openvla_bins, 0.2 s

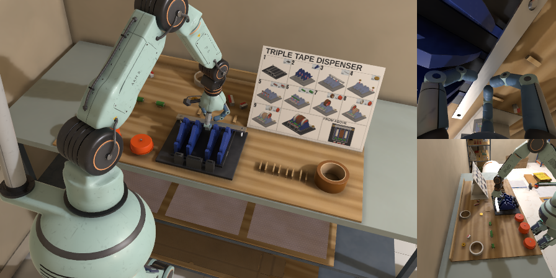R 11 -61 1491, -3 67 74, 29 -70 65, 20, tips 0 -25 133, 8 10 130, -11 10 129. Base. Camera 1035, 3 -72 -69

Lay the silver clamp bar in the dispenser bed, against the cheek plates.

128 129 129 128 128 128 9 128 128 128 128 128 128 128 128 128 128 128 128
